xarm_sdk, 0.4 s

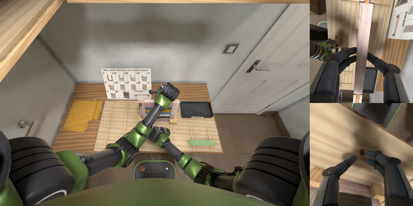R 336 -56 78, -2 5 -100, -51 86 5, 21, tips 0 -20 145, 12 19 146, -12 18 146. L 512 -25 328, 0 20 -98, 100 -1 0, 17, tips 0 18 144, 12 -16 146, -12 -16 146. Base. Head 0 60. Camera 100 -1 1042, 49 0 -87, 0 -100 0
right.set_servo_cartesian([336.0, -55.7, 77.8, 177.1, 0.7, -149.5])
right.set_gripper_position(142)
right.move_thumb(0.0, -19.5, 145.4)
right.move_index(11.5, 18.7, 146.3)
right.move_middle(-11.5, 18.4, 146.1)
left.set_servo_cartesian([512.3, -25.0, 327.6, -179.9, -11.8, 89.6])
left.set_gripper_position(114)
left.move_thumb(0.0, 17.6, 144.5)
left.move_index(11.5, -16.4, 145.9)
left.move_middle(-11.5, -16.4, 145.9)
base.move(0.0, 0.0, 0.0)
head.move(0.0, 60.3)

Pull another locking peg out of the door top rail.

right.set_servo_cartesian([380.0, -28.4, 131.9, 197.0, 9.3, -133.1])
right.set_gripper_position(135)
right.move_thumb(0.0, -19.4, 145.6)
right.move_index(11.5, 18.4, 146.3)
right.move_middle(-11.5, 19.4, 146.1)
left.set_servo_cartesian([512.4, -25.0, 327.9, -179.9, -11.8, 89.6])
left.set_gripper_position(11)
left.move_thumb(0.0, 6.9, 140.6)
left.move_index(11.5, -7.0, 142.5)
left.move_middle(-11.5, -7.1, 142.9)
base.move(0.0, 0.1, 0.0)
head.move(0.1, 60.3)
